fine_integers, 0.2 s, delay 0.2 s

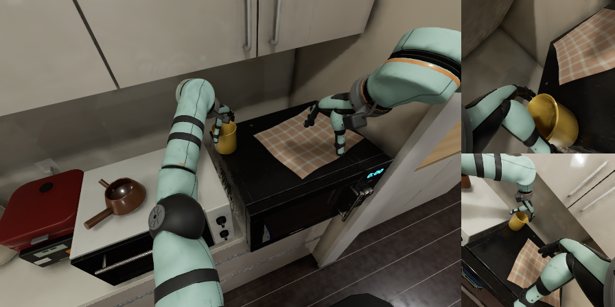R 394 -95 210, 0 0 -100, 100 0 0, 81, tips 13 -10 103, 18 89 104, 3 90 105. L 656 44 82, 0 1 -100, -71 70 0, 81, tips 13 18 99, 18 -97 100, 3 -98 101. Camera 149 180 507, 67 -20 -71, -35 -93 -7
39438,-9493,21004,-22182,-22214,25,8060,1259,-1032,10330,1784,8896,10429,338,8961,10529,65640,4449,8188,-12057,28974,64,8060,1299,1837,9892,1758,-9675,9967,338,-9753,10058

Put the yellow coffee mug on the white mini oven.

39445,-9462,21008,-22194,-22219,28,8060,1258,-1031,10331,1785,8896,10429,337,8961,10529,65704,4511,7164,-12057,28992,44,8060,1284,1793,9875,1765,-9638,9963,340,-9723,10098
